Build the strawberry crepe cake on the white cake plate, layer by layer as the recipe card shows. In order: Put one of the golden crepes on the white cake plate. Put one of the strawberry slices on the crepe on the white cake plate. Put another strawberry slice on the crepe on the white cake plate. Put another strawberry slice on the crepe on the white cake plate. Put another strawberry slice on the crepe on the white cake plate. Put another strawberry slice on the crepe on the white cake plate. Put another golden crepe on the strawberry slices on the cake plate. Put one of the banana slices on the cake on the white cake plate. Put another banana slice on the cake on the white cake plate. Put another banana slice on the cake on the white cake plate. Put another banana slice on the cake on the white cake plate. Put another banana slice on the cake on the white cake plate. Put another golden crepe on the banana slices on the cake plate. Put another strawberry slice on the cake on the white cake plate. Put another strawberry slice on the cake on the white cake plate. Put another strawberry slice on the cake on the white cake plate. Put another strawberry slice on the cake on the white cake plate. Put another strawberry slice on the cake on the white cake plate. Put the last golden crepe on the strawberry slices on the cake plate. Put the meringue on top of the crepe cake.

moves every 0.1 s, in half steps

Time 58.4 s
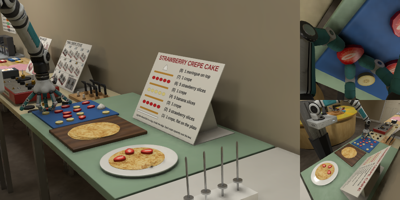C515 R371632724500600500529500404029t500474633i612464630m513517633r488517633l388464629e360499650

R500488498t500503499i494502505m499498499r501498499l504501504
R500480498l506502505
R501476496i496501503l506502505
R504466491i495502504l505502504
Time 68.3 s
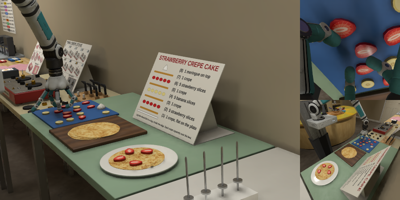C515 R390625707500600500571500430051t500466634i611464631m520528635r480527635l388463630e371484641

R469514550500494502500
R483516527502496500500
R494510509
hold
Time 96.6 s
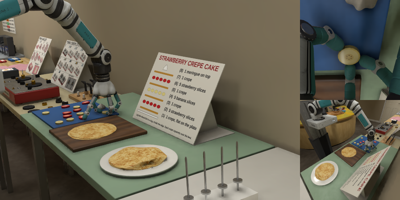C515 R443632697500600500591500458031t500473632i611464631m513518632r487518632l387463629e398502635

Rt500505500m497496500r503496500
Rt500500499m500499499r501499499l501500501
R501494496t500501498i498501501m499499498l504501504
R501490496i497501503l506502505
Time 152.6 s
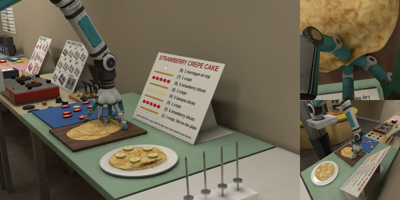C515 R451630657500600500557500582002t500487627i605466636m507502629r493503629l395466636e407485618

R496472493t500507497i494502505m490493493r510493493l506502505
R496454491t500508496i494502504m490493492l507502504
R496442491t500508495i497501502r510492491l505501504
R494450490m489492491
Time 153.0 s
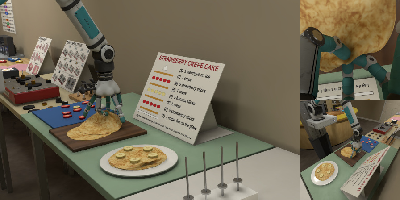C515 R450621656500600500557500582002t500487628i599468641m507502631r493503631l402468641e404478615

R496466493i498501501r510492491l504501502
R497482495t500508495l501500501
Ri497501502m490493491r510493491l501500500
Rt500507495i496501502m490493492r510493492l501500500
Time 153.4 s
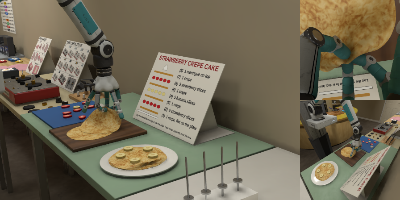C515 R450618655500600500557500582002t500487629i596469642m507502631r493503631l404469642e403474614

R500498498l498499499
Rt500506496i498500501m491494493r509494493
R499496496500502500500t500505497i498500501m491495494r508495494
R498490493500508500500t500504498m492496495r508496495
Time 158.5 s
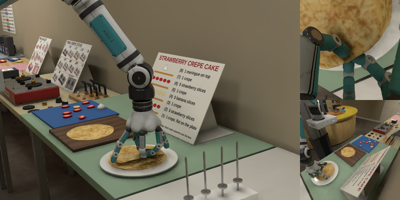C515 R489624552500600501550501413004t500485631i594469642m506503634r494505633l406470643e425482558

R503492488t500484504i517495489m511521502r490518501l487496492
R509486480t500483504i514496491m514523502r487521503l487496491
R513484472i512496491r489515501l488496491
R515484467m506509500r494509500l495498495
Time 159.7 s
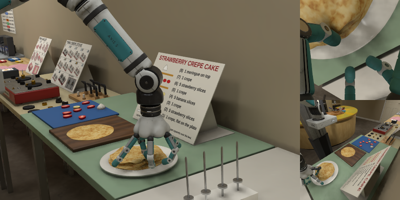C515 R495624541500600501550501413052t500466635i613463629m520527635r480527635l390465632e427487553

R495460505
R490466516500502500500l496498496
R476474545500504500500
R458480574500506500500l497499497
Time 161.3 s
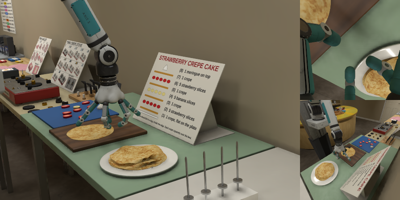C515 R457617611500600500537500407052t500466635i613463629m520527635r480527635l387463629e409466590

R447500596
R447498594502504500500
R450498592502506500500
R450498592502506500500
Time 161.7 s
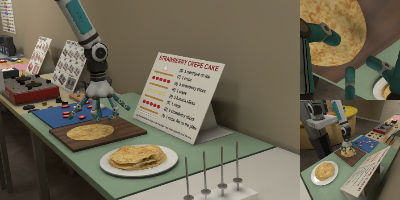C515 R446617632500600500533500406052t500466635i613463629m520527635r480527635l387463629e403466602

R447498594501504502500
R447498594501504502500
R447500594500506500500
R448500592500506500500
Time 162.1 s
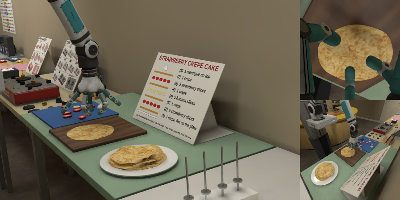C515 R436617650500600499530499405052t500466635i613463629m520527635r480527635l387463629e397468613

R448498592502504500500
R450498592502504500500
R451504589502506500500
R454512583
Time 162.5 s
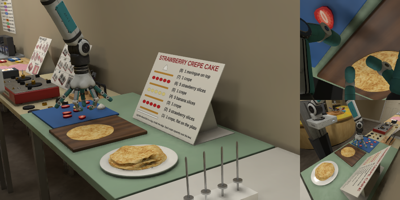C515 R424618673500600499525499403052t500466635i613463629m520527635r480527635l387463629e390472623

R461530571502504500500
R471544557
R481544532
R491534512
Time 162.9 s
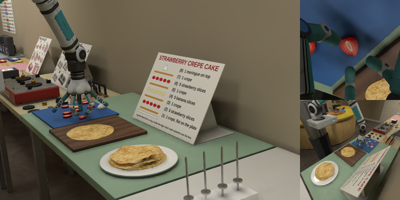C515 R418627684500600499524499403052t500466635i613463629m520527635r480527635l387463629e387481632

R498518501
hold
hold
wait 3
R501498494
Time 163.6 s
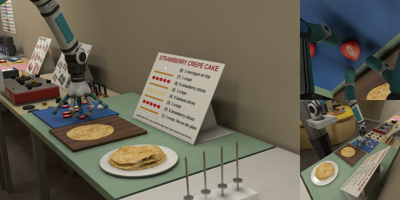C515 R418628684500600500524500403052t500466635i613463629m520527635r480527635l387463629e388483633

hold
R501498496
hold
hold
R499514498t500504497m498497497r502498497
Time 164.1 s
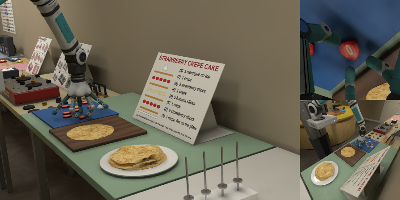C515 R418628684500600500524500403052t500466635i613463629m520527635r480527635l387463629e388482633

R497528495t500505497m497496497r503496497
R497522495m497496498
R499506498m497496500r502497500
Rm497496500r503496500
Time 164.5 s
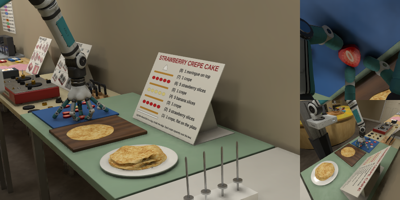C515 R418632684500600500524500403043t500471632i613463629m517524632r483524632l387463629e388485634

Rt500501500m497496500
Rm497496500r503496500
Rt500502500m497496500r503496500
Rt500505501
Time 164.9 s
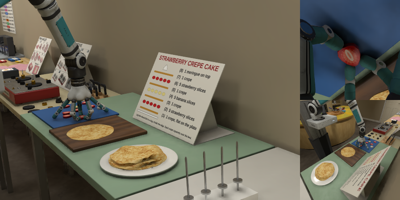C515 R418632684500600500524500403034t500472632i613463629m514518632r486519632l387463629e388485634

Rt500502501r501499501
Rt500501499i499501501m499499499r500499499l502501502
Ri497501503r501498498l505502504
R501496496i496502504l506502505
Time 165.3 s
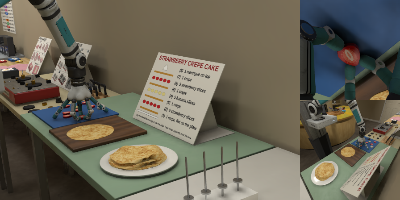C515 R418632684500600500524500403032t500473632i611464631m513518632r486519632l389464631e388485634

R500488498i497501503r501499499l506502505
R499480498l505501504
R499476496i498501502l505501504
R504466491
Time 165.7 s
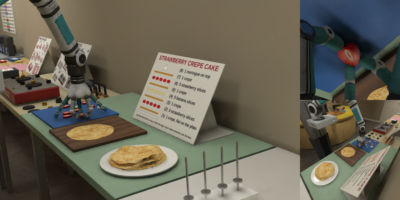C515 R418630684500600500524500403032t500472632i608465634m513518632r486519632l395466636e388483633

R508460485
R508466484
R508478485
R504488491
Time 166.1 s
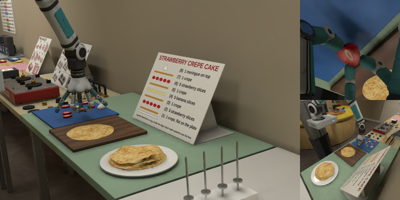C515 R420623681500600500524500403032t500472632i607466635m513518632r486519632l398466638e387478629

hold
hold
R505492487
R514488470
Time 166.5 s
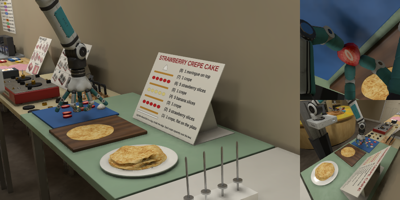C515 R420622680500600500524500403032t500472632i607466635m513518632r486519632l398466638e388477629

R529490443
R541494422i501499499l499500499
R548496407r501500500
R549496403l498500499
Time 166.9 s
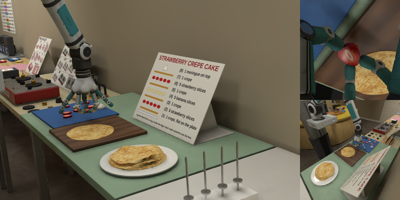C515 R428621665500600500524500403032t500472632i607465634m513518632r487519632l397466637e393472621

R548498401m499500500l498500499
R548498401
R550498401i501500499l499500499
R551496404r500499500
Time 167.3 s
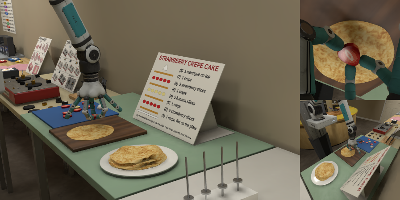C515 R439620644500600501524501403033t500472632i608465634m513518632r487519632l396466636e400469610

R551496404
R549498403
R550498401
R550498401
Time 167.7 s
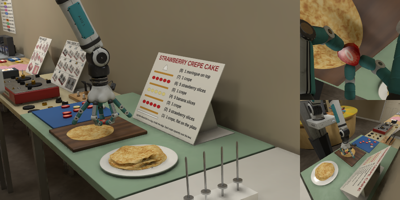C515 R450620623500600501524501403033t500472632i606466636m513518632r486519633l395466636e407468599

R550498401
R549498403
R549498403
R549500403
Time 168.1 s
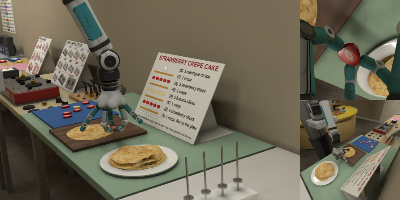C515 R461620602500600501524501403033t500472632i606466636m513518632r486519633l395466636e413469586

R548502407
R546502410
R539508419
R534514432
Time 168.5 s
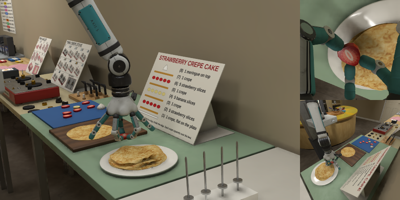C515 R471621583500600501524501403033t500472632i606466636m513518632r486519633l395466636e418472575

R523520456
R510522478
R502514492
R499504498
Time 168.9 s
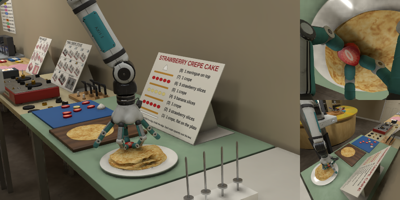C515 R475626576499600500524501403033t500472632i606466636m513518632r486519633l395466636e421476572

Rm500499499r502500499
hold
hold
hold
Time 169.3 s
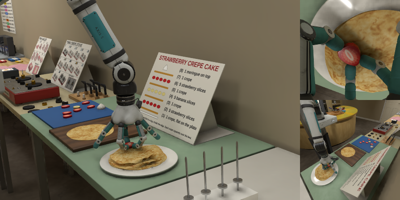C515 R475626576500600500524500403033t500472632i606466636m514518632r487519632l395466636e421476572

hold
R498498501
hold
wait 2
Rt500501500i502499499r500499500
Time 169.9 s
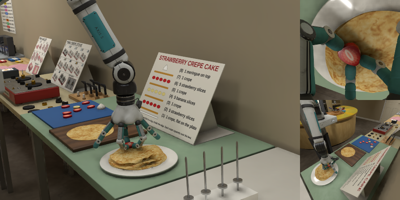C515 R475626577500600500524500403033t500472632i606466636m514518632r487519632l395466636e421476572

R498500500t500499500i501500500m500499500r500499500
R498498500m500501500r500501500
R498492501t500499500m501501500r500501500
R495480505500496500500t500499500i499500501m501502500r499502500
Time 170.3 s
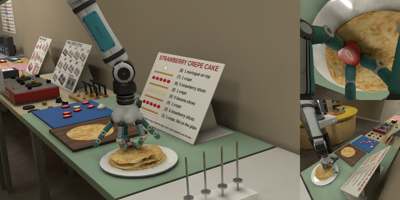C515 R475625577500600500525500403035t500471632i606466636m514519632r487520632l395466636e421476572

R488472514500490500500t500498500r499502500
R471472540500480500500t500495502i504499497m504506500r495506500l496499497
R454476567500472500500t500495503i505498495m505508503r494507503l495498495
R444486583500468500500t500497502l494498495
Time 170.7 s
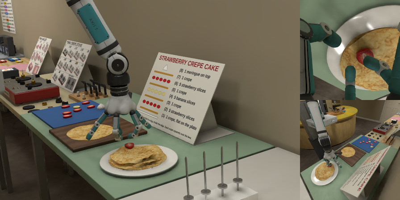C515 R468620587500600500540500408048t500466634i607465634m518525634r482526634l391465633e416470577

R442494588500468500500i504499497r497503502l496498496
R440498588500468500500i505498495
R441500586500470500500i506498494l499499499
R441500586502470500500i503499497
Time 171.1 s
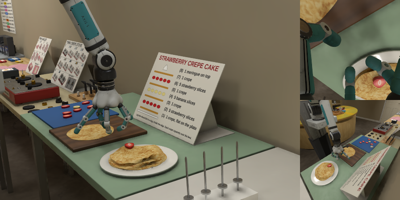C515 R455620607500600499561499420051t500466635i612464630m520527635r480527635l388463629e411467589

R440498588502468500500
R440498588502468500500
R441498586500470502500
R443498587500470502500
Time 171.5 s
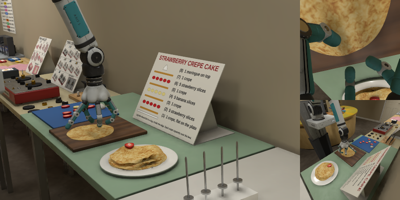C515 R443620626500600499578499437051t500466635i612463629m520527635r480527635l388463629e404466600

R444498589502468500500
R443498587502468500500
R441496586502470500500
R441498586502470500500
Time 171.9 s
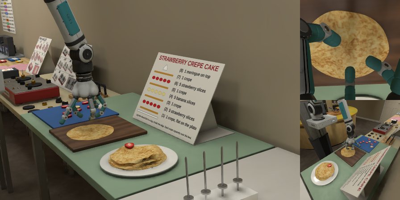C515 R430619646500600499590499457051t500466635i612463629m520527635r480527635l388463629e396467611

R443500587502470500500
R443500587501468502500
R443498587501468502500
R443496587502470500500
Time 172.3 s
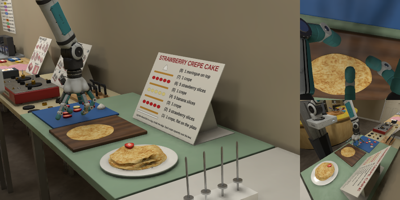C515 R419620663500600499597500477051t500466635i612463629m520527635r480527635l388463629e388469621

R441498586502470500500
R443502585502470500500
R447508579500472500500
R453518571500476500500
